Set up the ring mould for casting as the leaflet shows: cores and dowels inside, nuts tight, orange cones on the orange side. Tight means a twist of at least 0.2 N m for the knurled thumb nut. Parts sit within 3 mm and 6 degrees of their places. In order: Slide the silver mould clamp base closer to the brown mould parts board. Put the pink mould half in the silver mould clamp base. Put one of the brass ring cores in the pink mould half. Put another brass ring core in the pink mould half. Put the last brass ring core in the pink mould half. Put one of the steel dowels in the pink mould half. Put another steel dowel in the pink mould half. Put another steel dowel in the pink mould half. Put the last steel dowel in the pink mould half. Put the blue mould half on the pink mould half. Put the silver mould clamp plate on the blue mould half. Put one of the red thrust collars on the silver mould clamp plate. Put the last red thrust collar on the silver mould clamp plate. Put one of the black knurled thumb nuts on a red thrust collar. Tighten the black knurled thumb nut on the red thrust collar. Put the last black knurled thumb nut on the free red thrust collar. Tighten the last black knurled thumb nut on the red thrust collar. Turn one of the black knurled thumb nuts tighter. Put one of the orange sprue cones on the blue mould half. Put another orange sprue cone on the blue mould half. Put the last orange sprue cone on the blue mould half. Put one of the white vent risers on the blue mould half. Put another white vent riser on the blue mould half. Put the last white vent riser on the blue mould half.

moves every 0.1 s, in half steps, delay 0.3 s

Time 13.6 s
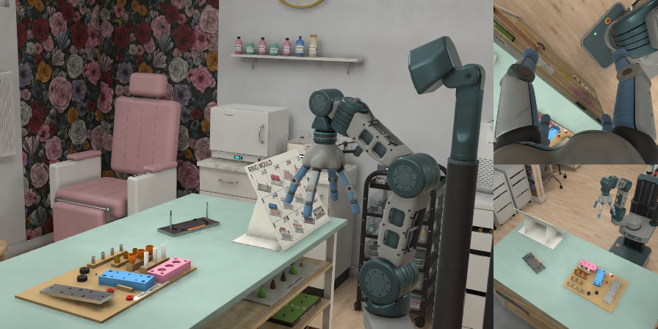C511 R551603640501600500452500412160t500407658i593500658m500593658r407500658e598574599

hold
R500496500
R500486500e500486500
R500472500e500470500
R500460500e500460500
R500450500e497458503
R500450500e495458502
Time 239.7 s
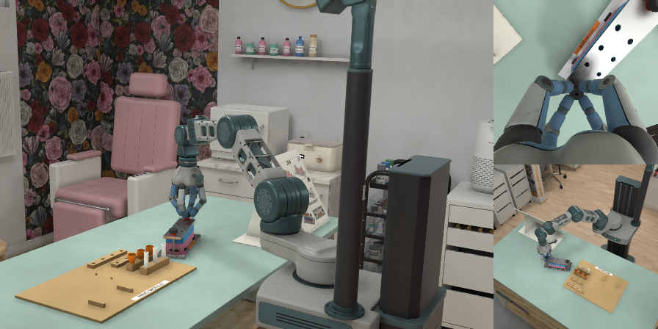C511 R453643753500600499407500538020t500481657i520500656m500521657r481500656e494565695

R492502504500614500500i480499489m503481491r519499490
R492502504500614500500i480499489m503481490r519499490
R492502504502614501500i481499489m503481490r519499490
R492502504502614501500i481499490m503481491r519499490
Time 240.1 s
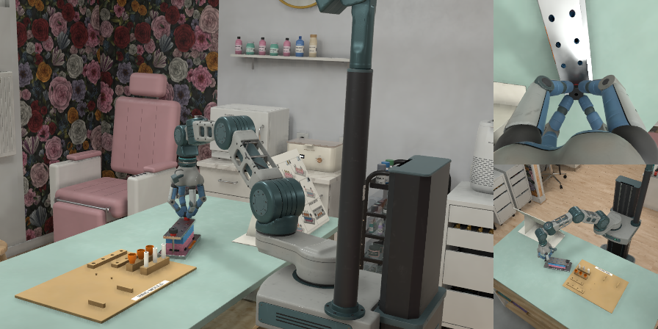C511 R453643753500600500457500590020t500481657i520500656m500521657r481500656e492566693

R494504504502614501500i481499490m502481490r519499490
R494504504502614501500i481499490m502481490r519499490
R494502504501614503500i481499490m502481490r519499490
R496502505501614503500i481499490m502480490r519499490
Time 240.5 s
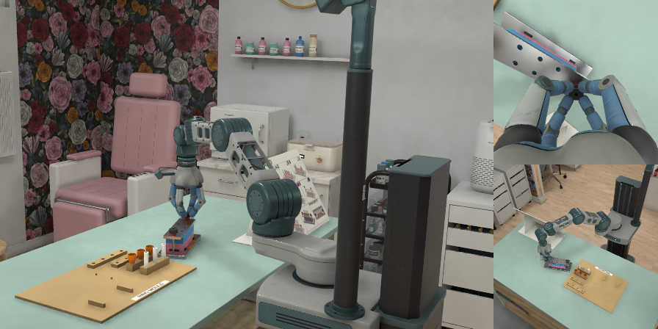C511 R453643753500600500537500593020t500481657i519500656m500521657r480500656e490567693

R496502505502616501500i481499490m502480490r519499490
R496502505500616500500i481499490m502480490r520499490
R497502503500614500500i480499490m502480490r520499490
R497502503502614501500i480499490m502480490r519499490
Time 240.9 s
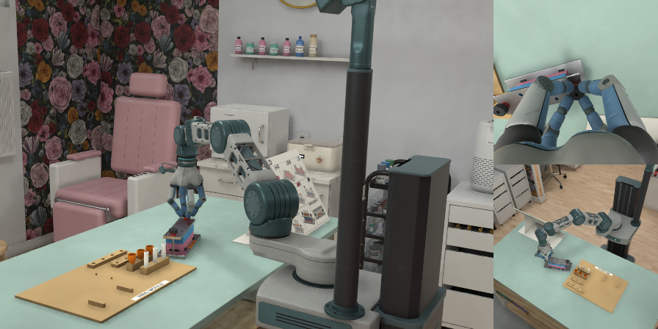C511 R453643753500600500597500525020t500482656i520500656m500521657r480500656e489569692

R497502501502608501500i480499490m502480490r519499490
R499504502500570500500i480499489m502480490r519499490
R499504502500526500500i479499489m502480490r519499490
Ri479499489m502480490r519499490
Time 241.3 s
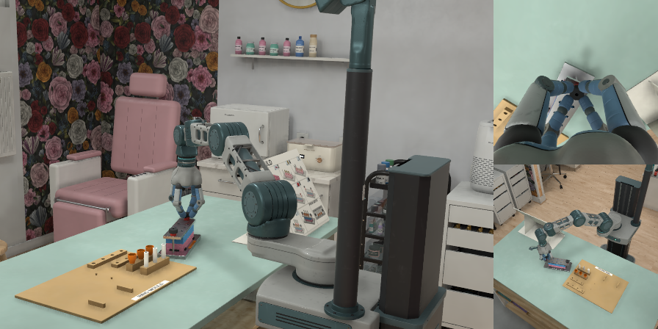C511 R453643753500600501584500445020t500482656i520500657m500522657r481500656e488570691

Ri479499489m502480490r519499490
Ri479499489m503480490r519499490
R500500500t501511495i479499489m503480490r519499490
Ri479499489m503480490r519499490
Ri479499489m503480490r519499490
Ri479499489m503480490r519499490
Rt500507497i487499494m502488495r512499495
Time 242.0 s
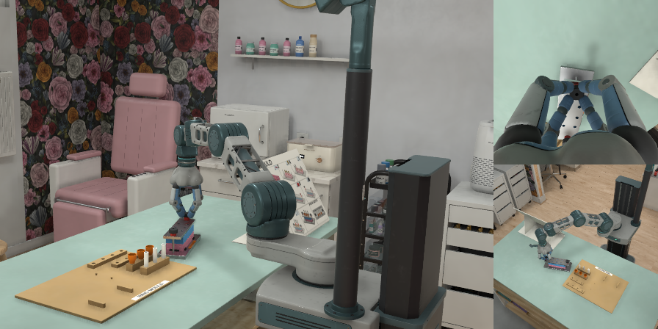C511 R453643753500600501571500429021t500482656i520500657m500522657r481500656e488571691

Rt500501499i498500499m500498499r502500499
Rt500498500i502500500m500502500r498500500
Rt500496500i504500500m500504500r496500500
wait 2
Rt500497500r498500500
hold
R500500500500484500500i501500501r498500501
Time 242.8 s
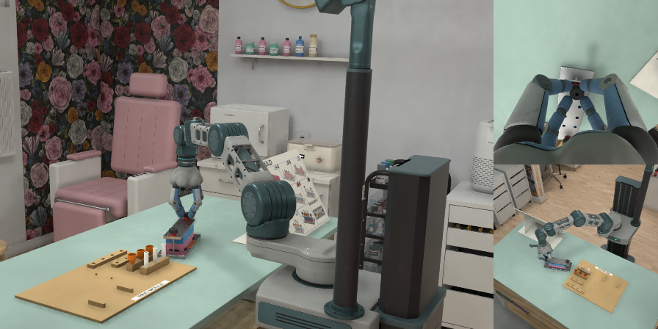C511 R453643753500600501571500429027t500478657i523500657m500525658r478500657e488571690

R500502500500440500500t500499501
R500502500500402500500
R500502500500386500500
R500502500500384500500
R500500500500386500500
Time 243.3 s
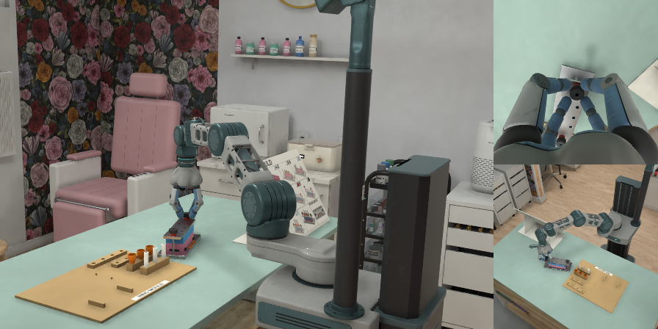C511 R453644753500600501583500444032t500475657i525500658m500526658r475500657e488570691

R500500500500386500500
R500500500500384500500
R500500500500384500500
R503500499500386500500
